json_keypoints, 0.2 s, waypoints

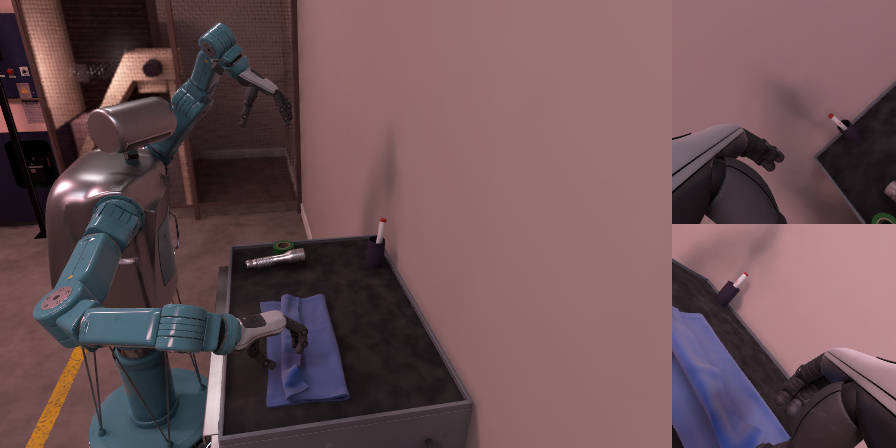R 459 -628 78, 36 13 -93, 86 33 38, 41, tips 15 19 124, 21 75 125, 4 74 125. L 466 -76 385, 0 0 -100, -100 0 0, 96, tips 15 12 123, 21 -106 124, 4 -106 125. Camera 434 -1268 662, 17 88 -44, 98 -18 1
{"right": {"points": [416.2, -643.3, 189.1, 432.7, -637.6, 66.6, 485.1, -617.4, 89.6], "thumb": [15.0, 18.7, 124.1], "index": [21.1, 74.8, 125.1], "middle": [3.9, 74.0, 124.9]}, "left": {"points": [466.4, -75.8, 504.7, 408.4, -75.8, 384.7, 524.4, -75.8, 384.7], "thumb": [15.1, 11.9, 123.1], "index": [21.2, -105.6, 124.2], "middle": [4.1, -106.2, 125.3]}}

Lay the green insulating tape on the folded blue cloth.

{"right": {"points": [426.4, -630.0, 189.9, 441.9, -629.0, 67.1, 492.3, -602.1, 88.9], "thumb": [15.1, 18.5, 124.1], "index": [21.1, 75.1, 124.8], "middle": [3.9, 74.0, 125.0]}, "left": {"points": [466.6, -75.8, 504.6, 408.6, -75.8, 384.6, 524.6, -75.8, 384.6]}}
